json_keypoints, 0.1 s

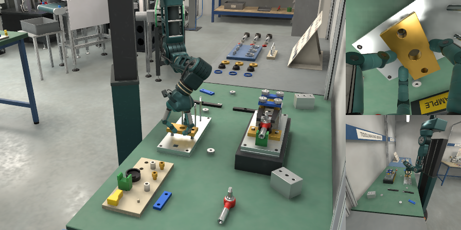R 72 -278 60, 1 1 -100, 100 2 1, 47, tips 0 -21 146, 46 27 152, -18 10 148. Base. Camera -103 -1476 699, 11 90 -43, 99 -13 -2
{"arm": {"points": [70.7, -279.2, 180.1, 38.3, -278.7, 59.8, 105.3, -277.2, 60.4], "thumb": [0.0, -20.9, 146.2], "index": [46.4, 26.8, 152.3], "middle": [-18.1, 10.5, 148.2]}, "base": [0.0, 0.0, 0.000]}

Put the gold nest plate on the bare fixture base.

{"arm": {"points": [69.6, -278.3, 182.0, 44.7, -277.5, 61.7, 97.2, -276.3, 62.3], "thumb": [0.0, -9.7, 140.2], "index": [-3.0, -1.4, 131.0], "middle": [7.1, -4.2, 130.3]}, "base": [0.1, 0.0, 0.000]}
